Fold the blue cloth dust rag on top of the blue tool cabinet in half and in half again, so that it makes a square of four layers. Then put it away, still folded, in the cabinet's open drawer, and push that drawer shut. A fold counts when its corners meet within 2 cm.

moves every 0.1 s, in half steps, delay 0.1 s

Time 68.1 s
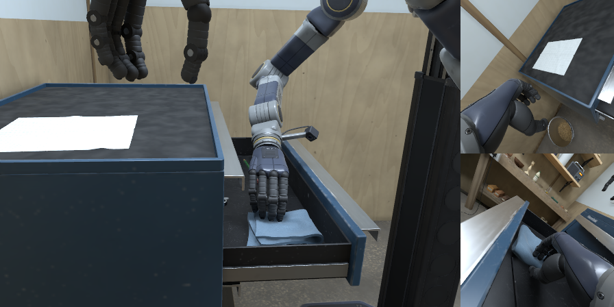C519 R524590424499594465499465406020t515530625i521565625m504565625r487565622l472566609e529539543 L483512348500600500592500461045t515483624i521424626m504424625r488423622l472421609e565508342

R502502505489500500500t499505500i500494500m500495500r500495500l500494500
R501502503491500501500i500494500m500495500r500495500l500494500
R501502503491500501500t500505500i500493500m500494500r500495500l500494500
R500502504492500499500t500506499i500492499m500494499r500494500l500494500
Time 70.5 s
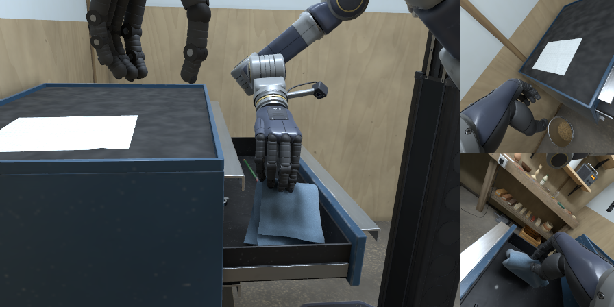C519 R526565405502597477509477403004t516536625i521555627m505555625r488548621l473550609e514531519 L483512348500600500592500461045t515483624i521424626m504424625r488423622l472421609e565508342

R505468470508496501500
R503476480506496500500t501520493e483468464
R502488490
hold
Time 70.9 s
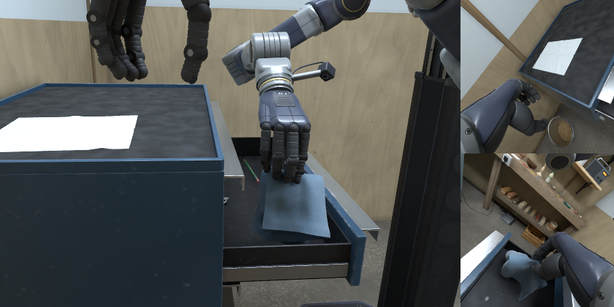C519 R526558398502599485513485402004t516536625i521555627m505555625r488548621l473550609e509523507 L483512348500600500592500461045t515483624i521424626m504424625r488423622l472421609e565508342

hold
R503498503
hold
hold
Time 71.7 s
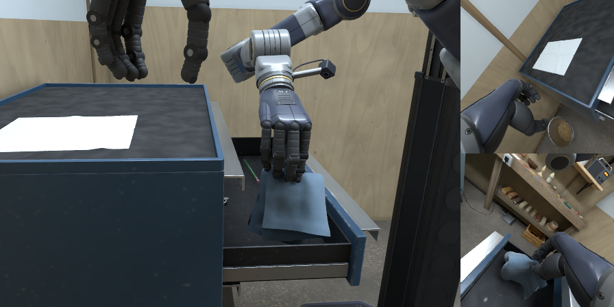C519 R526558397502599485513485402003t516536625i521555627m505555625r488548621l473550609e509522506 L483512348500600500592500461045t515483624i521424626m504424625r488423622l472421609e565508342

hold
hold
hold
hold
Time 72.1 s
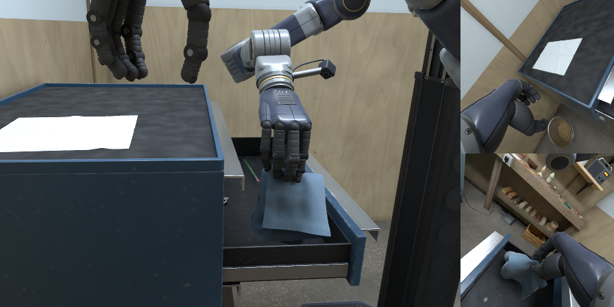C519 R526558397502599485513485402003t516536625i521555627m505555625r488548621l473550609e509522506 L483512348500600500592500461045t515483624i521424626m504424625r488423622l472421609e565508342

R501502492494504500500
R499508485487506500500
R499518487482508498500
R497526497477510498500
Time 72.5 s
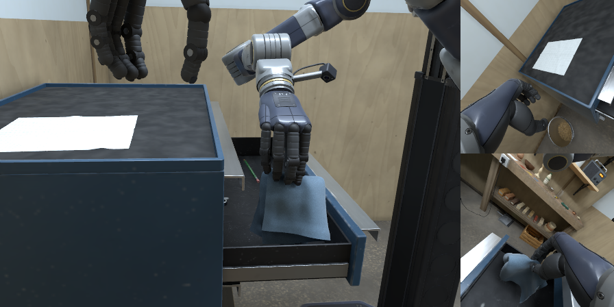C519 R526559395502598481511481402003t516537625i521555627m505555625r488548621l473550609e510525507 L483512348500600500592500461045t515483624i521424626m504424625r488423622l472421609e565508342

R498528518481506499500
R499526538485502499500
R498528546489500500500e525526560
R497528548489500500500e525520560
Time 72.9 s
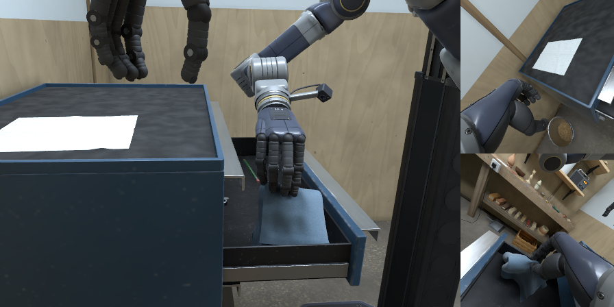C519 R525565398502595468506468406003t515537625i521555627m504556626r488548621l473550609e517534516 L483512348500600500592500461045t515483624i521424626m504424625r488423622l472421609e565508342

R497530548485500499500
R499530549484500498500
R501532549482498498500
R499534549482498498500l500499500
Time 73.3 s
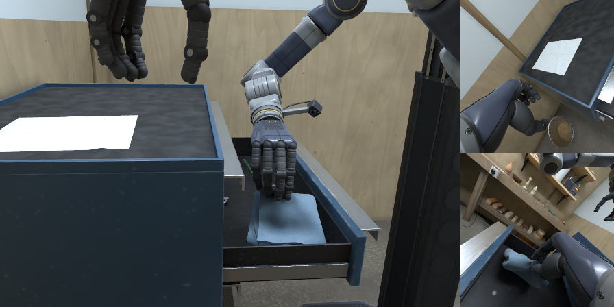C519 R524571408503591458506458410003t515537625i521555627m504556626r488548621l473550609e523539530 L483512348500600500592500461045t515483624i521424626m504424625r488423622l472421609e565508342

R496540545485500499500
R495540541487500500500m500493497e548522537
R498538535489500500500e568536525
R502532530489500500500e574540513
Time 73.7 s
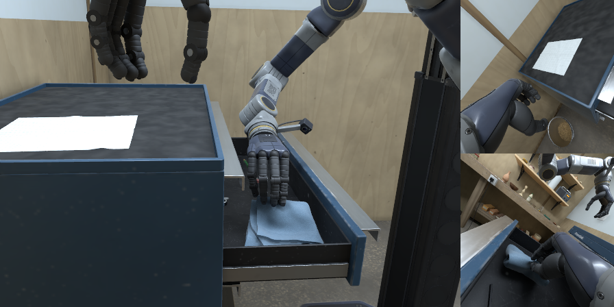C519 R523580418504584447505446416003t515538625i521556627m504556626r488548621l473549609e535543542 L483512348500600500592500461045t515483624i521424626m504424625r488423622l472421609e565508342

R502524522e560530505
R501516515496500500500e539518499
hold
R500502504498498499500 L501500503
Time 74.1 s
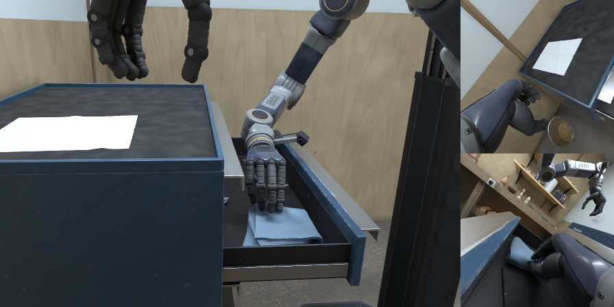C519 R523585421504582443505442418003t515538625i521556627m504556626r488548621l473549609e544547543 L483512348500600500592500461045t515483624i521424626m504424625r488423622l472421609e565508342

hold
hold
Rm500493497
Rt501510496i500494497m500499498r499506501l498507502
Rt500494499i500511500m500510499r499514501l498518502
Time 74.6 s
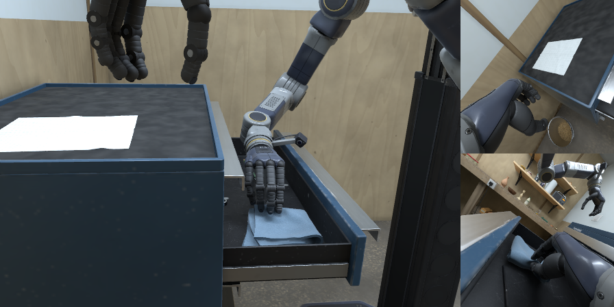C519 R523585422504581442506442419003t515538625i521556627m504556626r488548621l473549609e545548543 L483512348500600500592500461045t515483624i521424626m504424625r488423622l472421609e566508342

Rt500482500i500512498m500512499r499523501l500525500
Rt500480500i500516498m500515499r500518500
Ri500512499m500511500r501510499l502510499
Rt500494500m500506500r501507499l501505499
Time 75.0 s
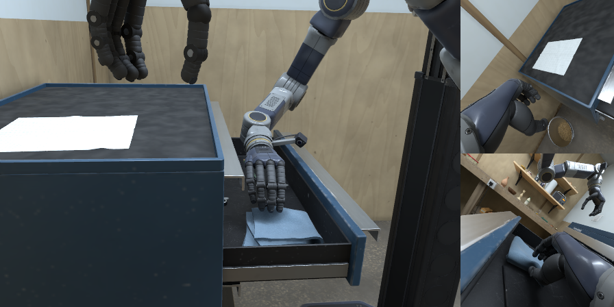C519 R523585422504581442506442419028t515525624i521567625m504568625r487568622l472572610e545548543 L483512348500600500592500461045t515483624i521424626m504424625r488423622l472421609e566508342

Ri500502500
Rl500502500
Rt500501500
hold
